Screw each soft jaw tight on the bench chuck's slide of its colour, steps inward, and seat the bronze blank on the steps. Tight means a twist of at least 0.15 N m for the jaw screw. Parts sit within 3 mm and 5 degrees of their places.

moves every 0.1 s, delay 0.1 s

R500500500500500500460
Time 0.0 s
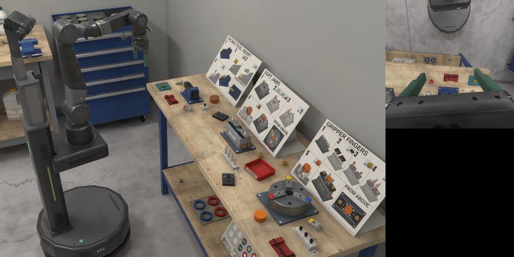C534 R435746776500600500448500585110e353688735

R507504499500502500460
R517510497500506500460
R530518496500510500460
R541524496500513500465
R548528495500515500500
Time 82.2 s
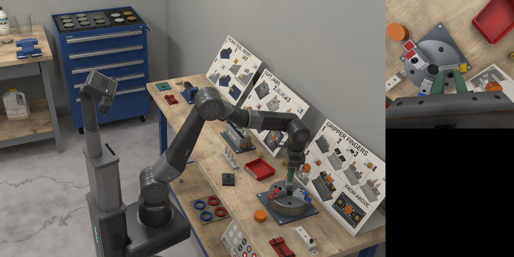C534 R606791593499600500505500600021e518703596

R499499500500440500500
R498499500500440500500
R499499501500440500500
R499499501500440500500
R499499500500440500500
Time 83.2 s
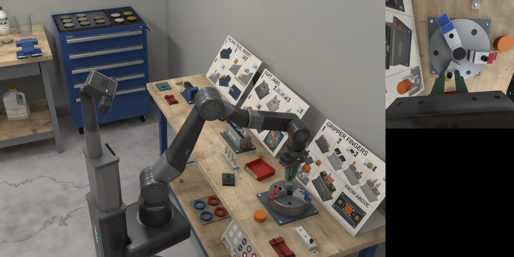C534 R606791593500600500413500451021e518703596

R498499500500440500500
R498499500500444500500
R498499500500464500500
hold
hold
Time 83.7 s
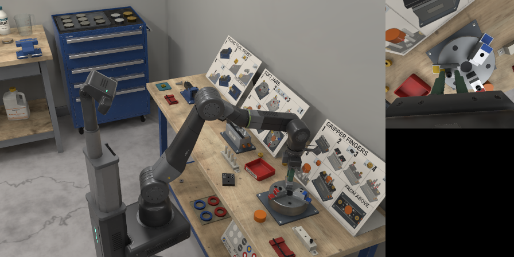C534 R606791593500600500493499400021e518703596

hold
R499499500500525500479
R499499500500550500500
R499500500500559499500
R499499500500560499500
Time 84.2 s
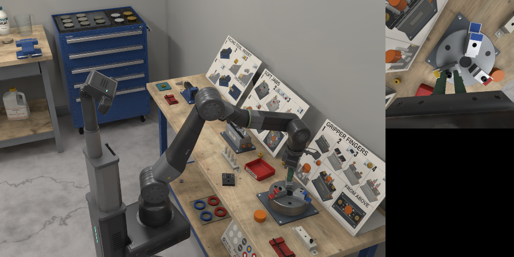C534 R606791593499600500449500414012e518703596

R498499499500560500500
R498499499500560500500
R498499499500560500500
R498499499500560500500
R498499499500560501500
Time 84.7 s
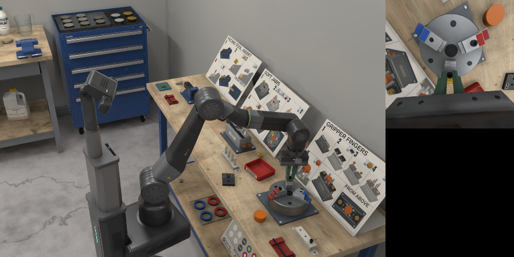C534 R606791593500600500400500509012e518703596

R498499499500560501500
R498499499499560500500
R499499499499560500500
R499499499500560500500
R499499499500560500500
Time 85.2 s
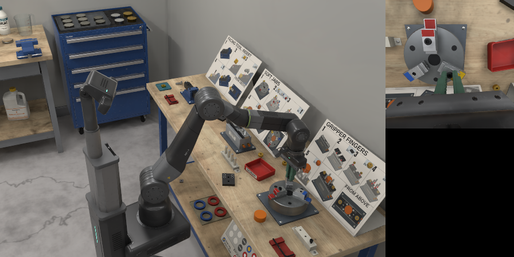C534 R606791593500600500455500589012e518703596

R499499499500560500500
R499499499500561500500
R499499499500561500500
R498499499500560500500
R498499499500560500500
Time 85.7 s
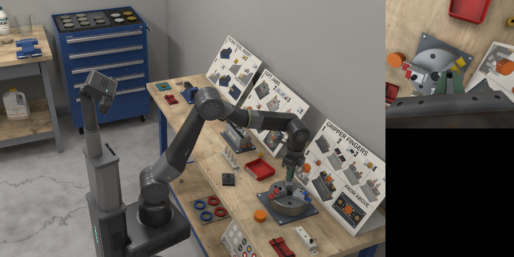C534 R606791593500600500570500572012e518703596

R498499499500560500500
R498499499500560500500
R498499499500560500500
R498499499500560500500
R498499498499560500500
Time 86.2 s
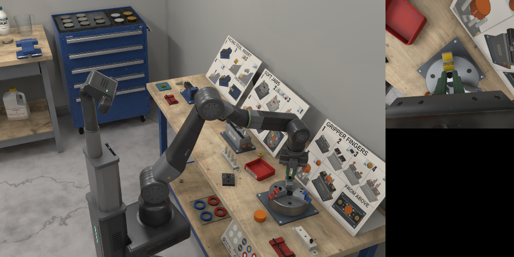C534 R606791593500600500595500468012e518703596

R498499498499560501500
R498499499500552501514
R498499499500510500509
R498499500499465500500
R498500500499444500500
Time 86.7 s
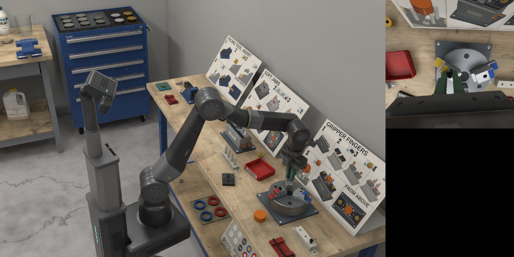C534 R606791593500600500558500419012e518703596

R498500500500439500500
R499499500500439500500
R499499500500440500500
R499499500500440500500
R499499500500440500500
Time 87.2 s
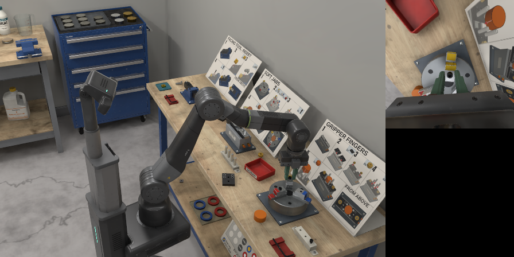C534 R606791593500600500599500517021e518703596

R499499501500440500500
R499499501500440500500
R498499500500440500500
R498499500500440500500
R499499500500440500500
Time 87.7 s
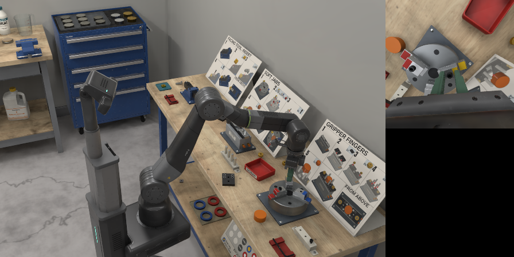C534 R606791593500600500527500596021e518703596

R499499501500440500500
R498499500500440500500
R498499500500440500500
R499499500500440500500
R499499500500440500500
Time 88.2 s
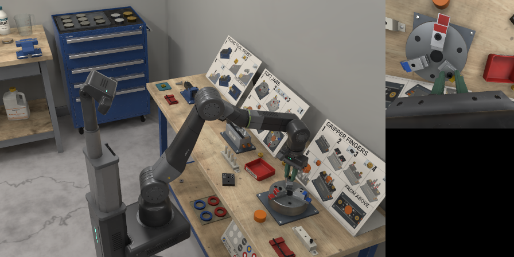C534 R606791593500600500433500574021e518703596

R499499500500440500500
R498499500500440500500
R498499500500440500500
R499499500500440499500
R499499500500440499500
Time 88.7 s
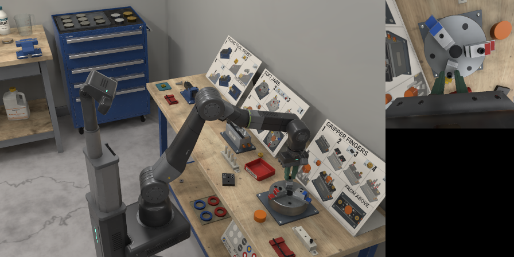C534 R606791593499600500404499472021e518703596

R499499500500440500500
R499499501500440500500
R499499501500448500479
R498499500500489500500
R498499499500534500500
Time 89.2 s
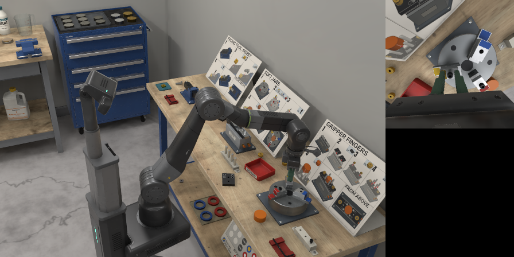C534 R606791593500600500480500402021e518703596

R498500500500556500500
R498500500500560500500
R499500500500560500500
R499500500500561500500
R499500500500561500500
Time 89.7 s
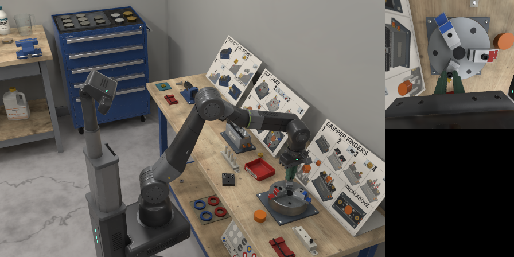C534 R606791593500600500406500465012e518703596

R499500500500560500500
R498499500500560500500
R498499500499560500500
R498499500499560500500
R498499500500560500500
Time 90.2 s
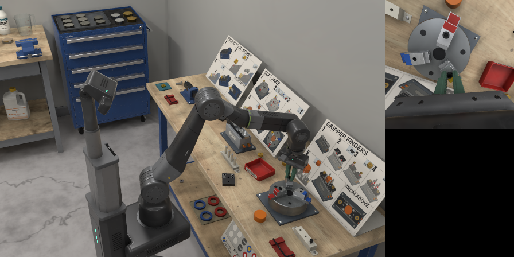C534 R606791593500600500428500569012e518703596

R498499500500560500500
R498499500500560500500
R498499500500560500500
R498499500500560500500
R498500500500560500500
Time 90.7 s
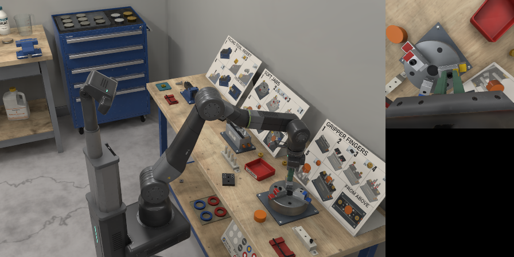C534 R606792593500600500521500598012e518703596

R498500500500560500500
R498500500500560500500
R498499500500560500500
R498499500500560500500
R498499500500560500500
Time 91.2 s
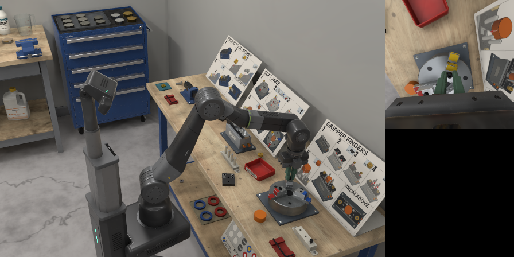C534 R606792593500600500599500513012e518703596

R498499500500560500500
R498499500500560500500
R498499500500560500500
R498499500500556500500
R498499500500535500500
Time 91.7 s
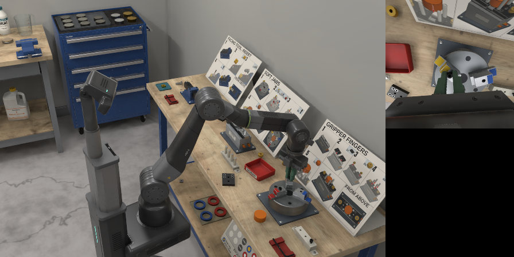C534 R606792593500600500563500423012e518703596

R498499500500513500500
hold
hold
R498499500500475501514
R498499500500450501509
